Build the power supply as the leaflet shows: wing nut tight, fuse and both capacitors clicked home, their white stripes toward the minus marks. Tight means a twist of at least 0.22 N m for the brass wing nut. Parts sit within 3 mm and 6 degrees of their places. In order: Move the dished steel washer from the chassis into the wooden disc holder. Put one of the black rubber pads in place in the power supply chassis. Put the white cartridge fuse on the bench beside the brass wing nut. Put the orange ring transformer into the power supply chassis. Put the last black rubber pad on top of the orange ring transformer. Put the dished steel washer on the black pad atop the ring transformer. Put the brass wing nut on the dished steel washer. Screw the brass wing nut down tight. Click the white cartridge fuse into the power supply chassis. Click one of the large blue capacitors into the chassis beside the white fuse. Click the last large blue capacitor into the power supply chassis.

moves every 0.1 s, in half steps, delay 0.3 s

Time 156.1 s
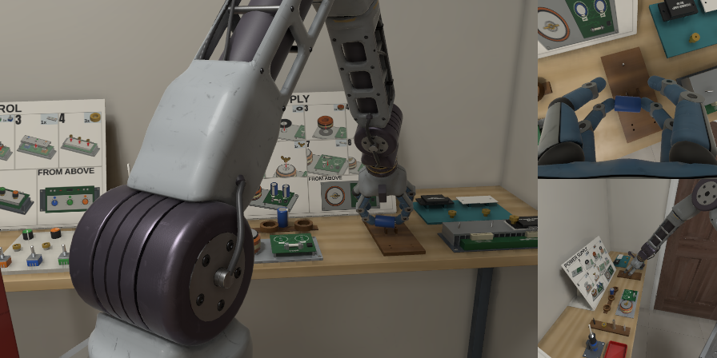C519 R555602499513583554599493487058t518463646i518537647m482526649r482474649e513478415

R472504496506442510500
R474504497506442510500
R476502498506442510500
R474504497507444508500
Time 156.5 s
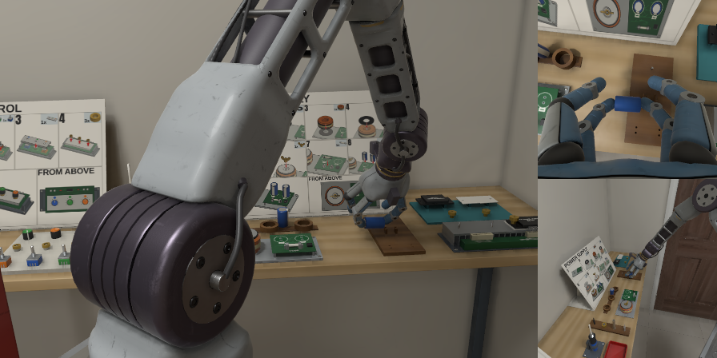C519 R548603498484581556596498529058t518463646i518537647m482526649r482474649e520481414

R473504498507444508500
R475502499507442508500
R475502499506442506500
R475502499506442506500
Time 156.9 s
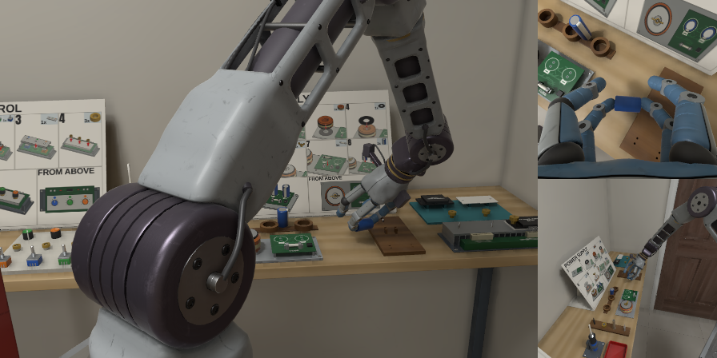C519 R542603497460578549578501562058t518463646i518537647m482526649r482474649e524486416

R474504501505442507500
R474504501503442506500
R474504501503442506500
R476508502501444505500
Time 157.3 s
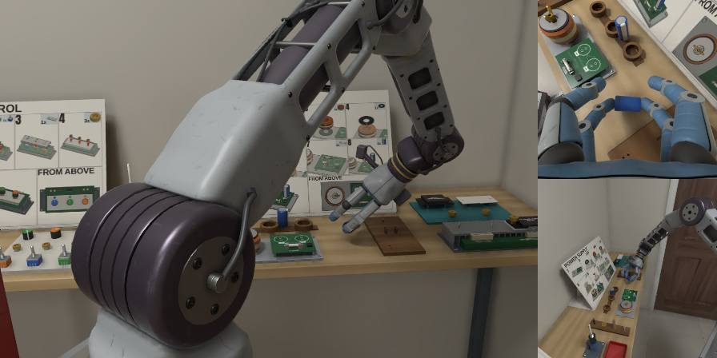C519 R535603496437573527539500592058t518463646i518537647m482526649r482474649e529498423

R481514501500450504500
R486520501500460504500
R493528500500476504500
R495526501499488502500
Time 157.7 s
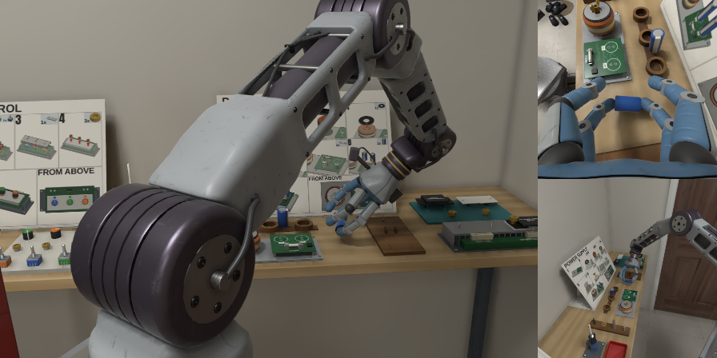C519 R530605495429571499499500600058t518463646i518537647m482526649r482474649e528510432

R497514501
hold
hold
Rm500511500r500488500
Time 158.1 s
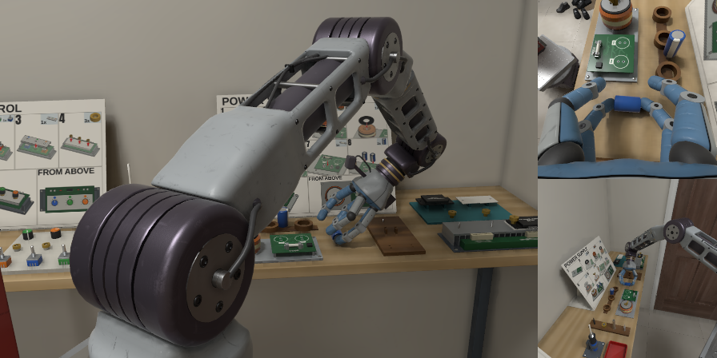C519 R529609495429570490487500599058t518463646i518537647m482525648r482473649e528516435

Rm500512501
Rm500513501r500486501
Rm500511499r500492499
Rm500505498r500498498
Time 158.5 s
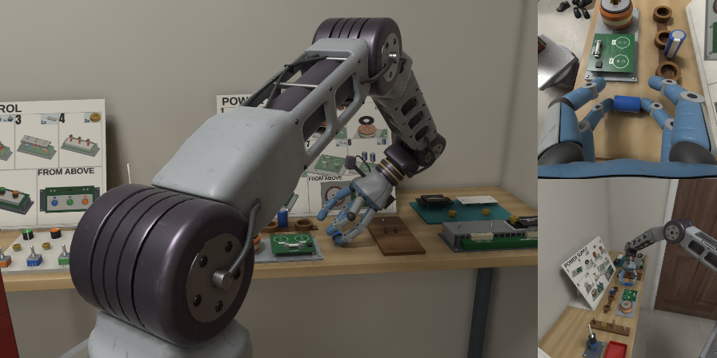C519 R529610495429570490487500599058t518463646i518537647m482532648r482466649e528517435

Rm500501498
Rr500501499
hold
hold
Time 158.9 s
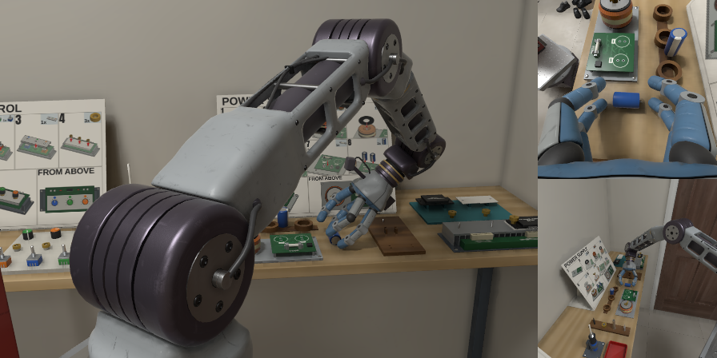C519 R529610495429570490487500599058t518463646i518537647m482540647r482460647e528517435

R501486498503510506500t500503501i500496500m500497500r500504500
R502472497508520514500t500505501i500495500m500495500r500505500
R502472492514534520500t500505500i500495500m500495500r500505500
R502484489516544525500m500495500r500505500
R502490485512552528500t500502499i500498499m500498499r500502499
R502492485510554527500t500506499i500492498m500493499r500507498
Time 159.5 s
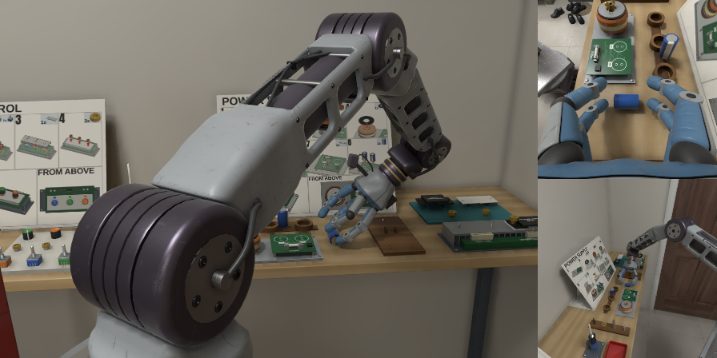C519 R529606495424565501497496600051t518467647i518533647m482536647r482464647e531511431

R500492484508556523500t500501500i500499500m500497500r500502500
R501494482504556521500t500499500
R499492481502556517500i500503501
R498492483498558515500i500502500
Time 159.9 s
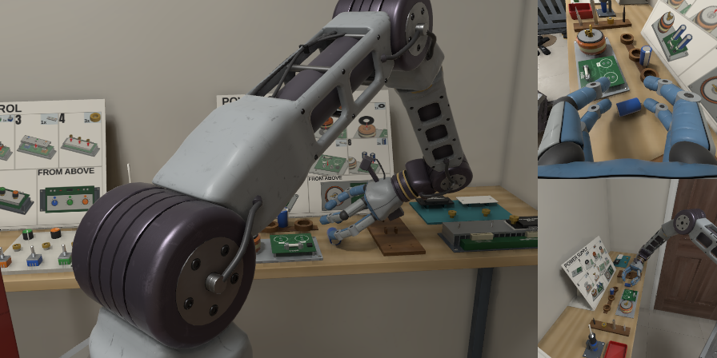C519 R529603493420548537536490593041t518471646i518528646m482531646r482469646e536504422

R497494482496558511500
R498494480492558507500
R498492480487560502500
R496492479485558498500
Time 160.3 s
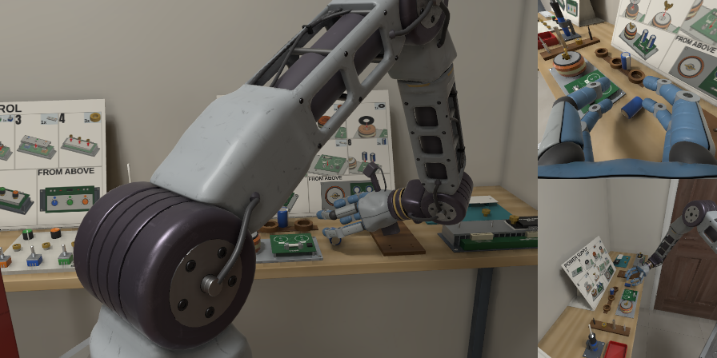C519 R529601491438538568573497568045t518469646i518531647m482531647r482469647e535494415

R496494479484554495500
R497496482483550493500
R498502487485540494500
R500506493489528496500
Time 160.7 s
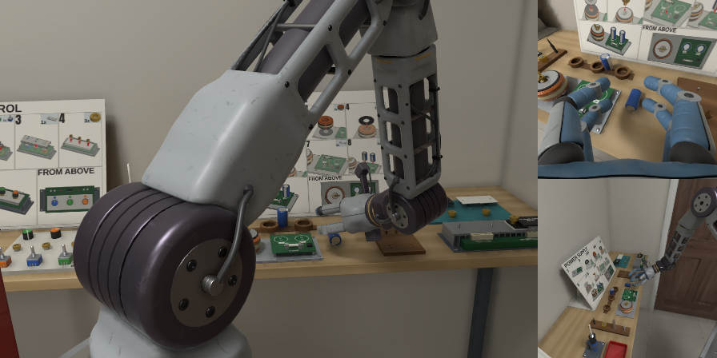C519 R530600487471545585595502532046t518469646i518531647m482531647r482469647e525482411

R501506498492514498500
hold
hold
hold
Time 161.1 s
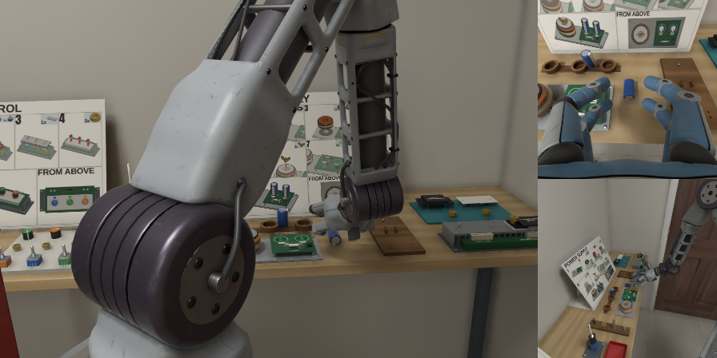C519 R530601484495553584600500506046t518469646i518531647m482531647r482469647e517477411

R500512512t500503500i500497500m500497500r500504500
R499526525t500504500i500495500m500495500r500506500
R499534530t500504500m500495500
R498528527i500496499m500496499r500505499
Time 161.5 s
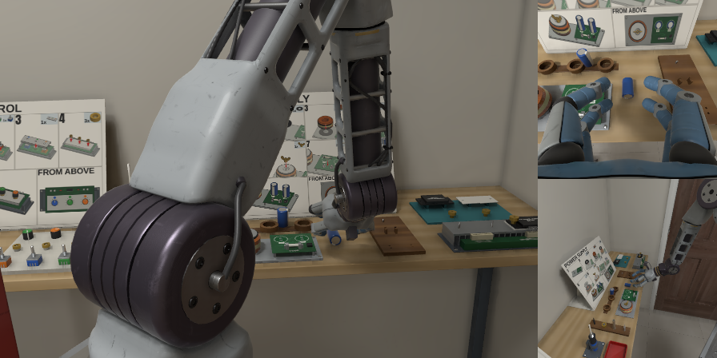C519 R530602485495554584600500505045t518470646i518531647m482530647r482469647e517477412

R499524522t500510498i500486496m500486496r500515496
R500518516t500502500i500499500m500499500r500501500
R499510509t500505499i500493499m500493499r500507498
Rt500496501i500506502m500506502r500493502
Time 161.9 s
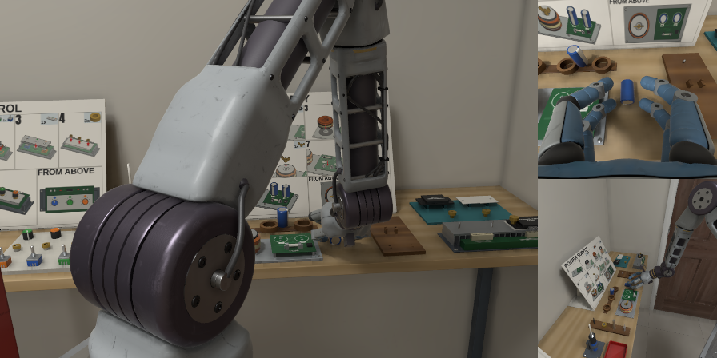C519 R530608491495554584600500505032t518476646i518523645m482523645r482478646e518483418

R500500500r500495501
hold
Ri500501500m500501500r500499500
Rt500503500i500496500m500496500r500504500
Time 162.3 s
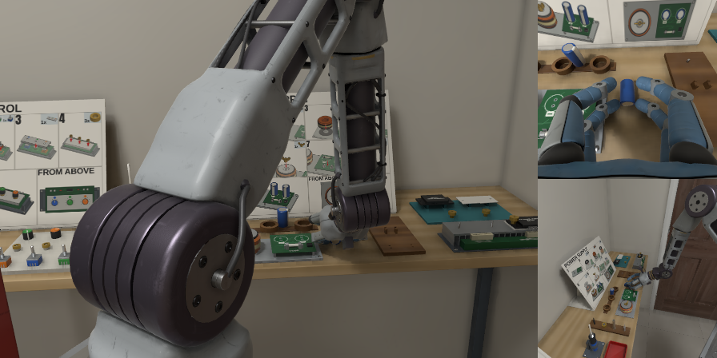C519 R530609492495554584600500505031t518476646i518523646m482523646r482477646e518485419

R501500503t500507500i500492500m500492500r500508500
Rt500510500i500490500m500489500r500511500
R499500502t500511500i500490500m500490500r500510500
R499500502t500503498i500493497m500492496r500508496
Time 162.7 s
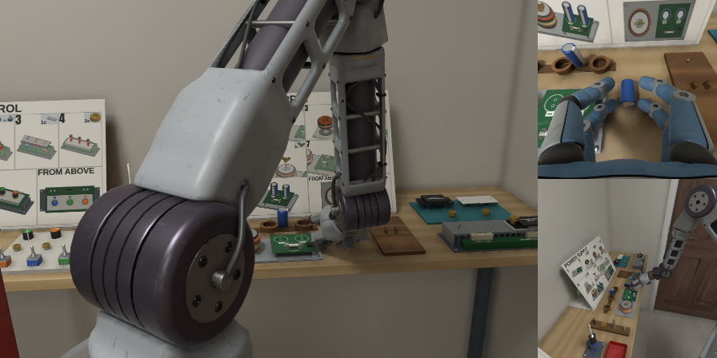C519 R530609492495554584600500505027t518478646i518521646m482521646r482479646e518485419

Rt500509494i500483491m500479489r500521489
Rt500516490i500474484m500467481r500532481
Rt500516491i500477486m500466481r500534481
Rt500515493i500481489m500468482r500532482
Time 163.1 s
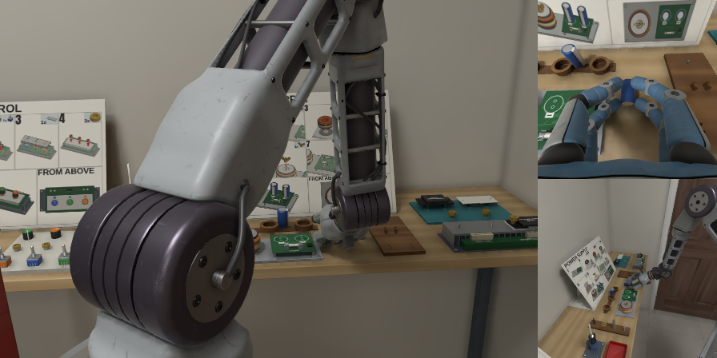C519 R530609493495554584600500505005t518488644i518509643m482518646r482483646e518485419

Rt500515493i500481490m500477488r500523488
Rt500492505i500511507m500509506r500491506
Rt500495504i500508506m500506505r500494505
Rt500495503i500507504m500505503r500495503
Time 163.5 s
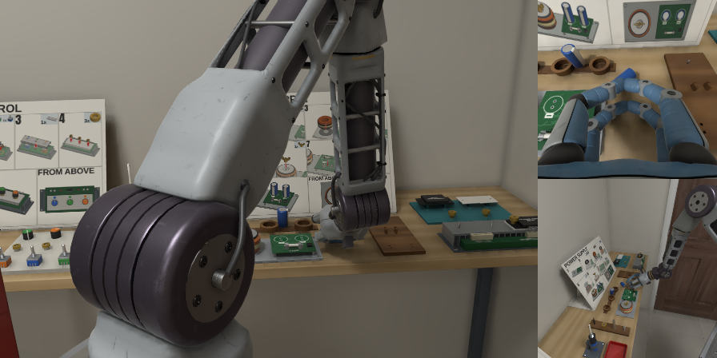C519 R530609493495554584600500505000t518493642i518503640m482505641r482495641e518485419

Rt500509497i500488495m500487495r500513495
Rt500499501i500502501m500501501r500498501
Rt500499501i500502501m500502501r500498501
Rt500498502i500506503m500505502r500496502
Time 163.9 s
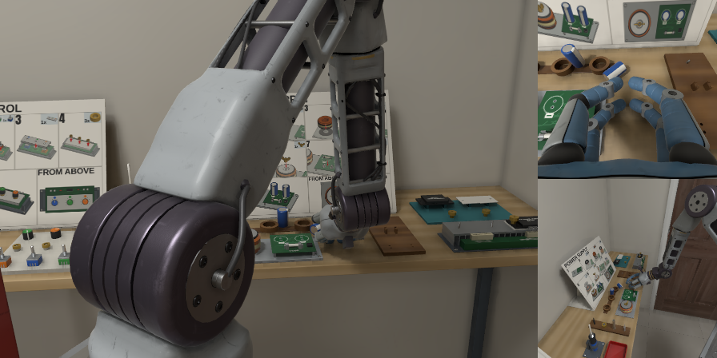C519 R530609493495554584600500505002t518489645i518507645m482508645r482492645e518485419

Rr500498501
hold
hold
hold
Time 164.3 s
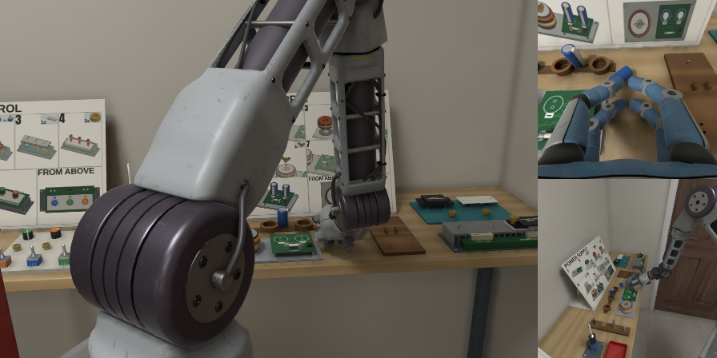C519 R530609493495554584600500505005t518489647i518510646m482511646r482490646e518485419

hold
hold
hold
hold
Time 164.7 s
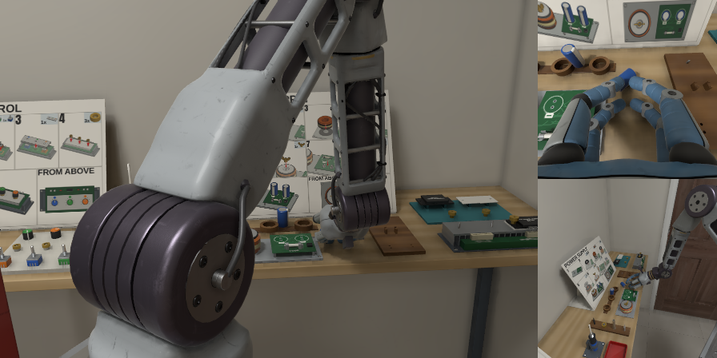C519 R530609493495554584600500505006t518489647i518510647m482511646r482489646e518485419

R499490502489502507500t500498500i500503500m500502500r500498500
R496480502478504518500t500494500i500506500m500505500r500494500
R494478503467508521500t500491500i500509500m500509500r500491500
R494484503460514518500t500490500i500511500m500511500r500489500
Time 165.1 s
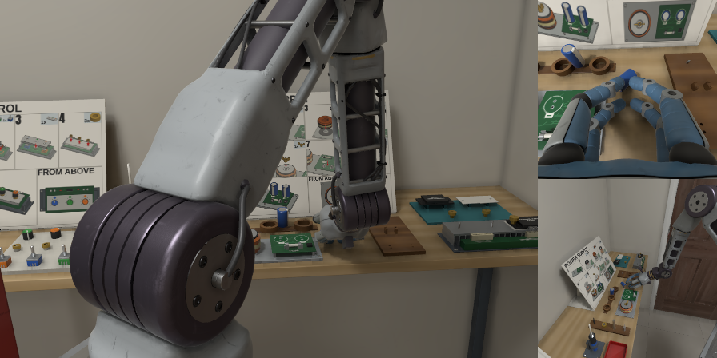C519 R530609493495557582600503505006t518489647i518511647m482512646r482489646e517483418

R494484503458518508500t500490500i500512500m500512500r500488500
R492486502461522500500t500489500i500512500m500512500r500488500
R494488503471522495500
R494490503479520493500
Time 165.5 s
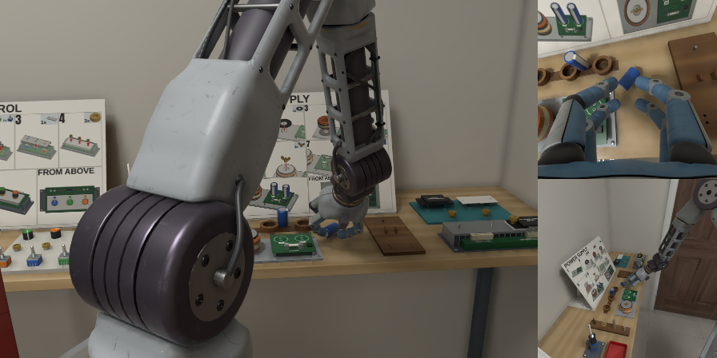C519 R528605493493576565599515493029t518477647i518522647m482523646r482478646e509475414

R493494500483518490500
R492494502485518487500
R488492505488524481500
R486492504493530475500
